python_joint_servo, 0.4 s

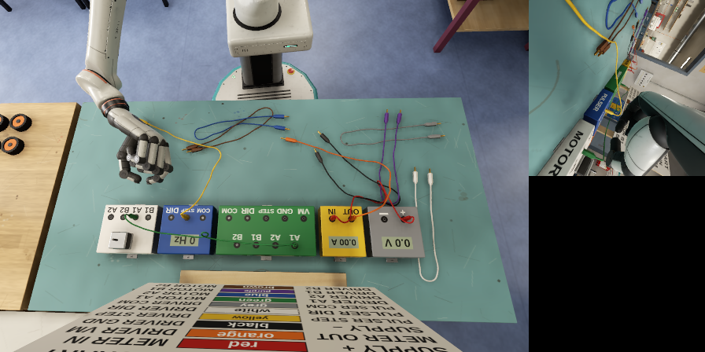R joints 50 40 98 66 86 117, 687 -341 110, 95 -17 -26, 17 98 0, 3, tips 25 49 155, 26 85 156, 9 62 105, -14 57 94, -30 56 84. Torso joints 495. Base. Camera 917 -7 774, -32 -2 -95, 7 100 -5
arm.servo_j([0.865, 0.691, 1.713, 1.148, 1.503, 2.050])
arm.gripper.move(0.003)
arm.move_thumb(0.025, 0.049, 0.155)
arm.move_index(0.026, 0.085, 0.156)
arm.move_middle(0.009, 0.062, 0.105)
arm.move_ring(-0.014, 0.057, 0.094)
arm.move_little(-0.030, 0.056, 0.084)
torso.move(0.495)
base.move(0.000, 0.000, 0.000)

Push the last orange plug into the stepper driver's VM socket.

arm.servo_j([0.864, 0.694, 1.710, 1.152, 1.500, 2.050])
arm.move_index(0.026, 0.084, 0.156)
base.move(-0.054, 0.073, 0.001)
